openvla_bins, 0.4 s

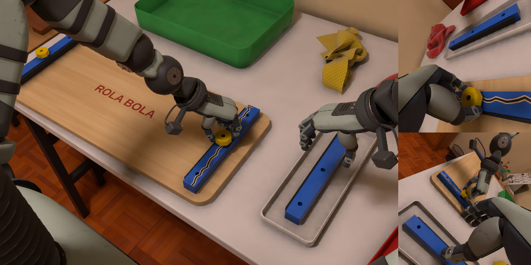R 212 33 701, 8 66 75, -80 -41 44, 58, tips 13 4 105, 18 75 105, 3 75 105, -10 75 102. L 50 8 873, 8 66 75, -99 16 -3, 17, tips 12 -19 104, 12 -60 105, 5 -38 53, -9 -36 47. Base. Camera 1485, -8 -66 -75

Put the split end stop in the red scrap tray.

128 128 128 128 128 128 184 128 128 128 128 128 128 128 128 128 128 128 128 128 127 127 128 128 128 8 128 128 128 128 128 128 128 128 128 128 128 128 128 128 128
